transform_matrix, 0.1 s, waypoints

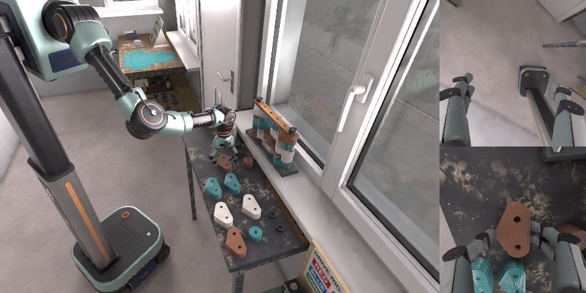R 368 -530 29, 0 0 -100, 82 -57 0, 52, tips 0 -36 145, 12 33 146, -12 33 147. L 424 326 177, 0 0 -100, 0 -100 0, 126, tips 0 75 145, 12 -74 147, -12 -74 147. Base. Camera -295 -1039 782, 61 49 -62, 62 -78 0
right matrix: 0.569 0.822 0.004 0.368 0.822 -0.569 -0.002 -0.530 0.000 0.005 -1.000 0.029; gripper: 0.052; thumb: 0.000 -0.036 0.145; index: 0.012 0.033 0.146; middle: -0.012 0.033 0.147
left matrix: 1.000 0.000 0.000 0.424 0.000 -1.000 0.000 0.326 0.000 0.000 -1.000 0.177; gripper: 0.126; thumb: 0.000 0.075 0.145; index: 0.012 -0.074 0.147; middle: -0.012 -0.074 0.147
base: 0.000 0.000 0.000

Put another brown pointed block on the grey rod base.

right matrix: 0.569 0.822 0.004 0.368 0.822 -0.569 -0.002 -0.530 0.001 0.005 -1.000 0.029; gripper: 0.038; thumb: 0.000 -0.013 0.139; index: 0.012 0.015 0.142; middle: -0.012 0.015 0.143
left matrix: 1.000 0.000 0.001 0.424 0.000 -1.000 -0.001 0.326 0.001 0.001 -1.000 0.176
base: 0.000 0.000 0.001
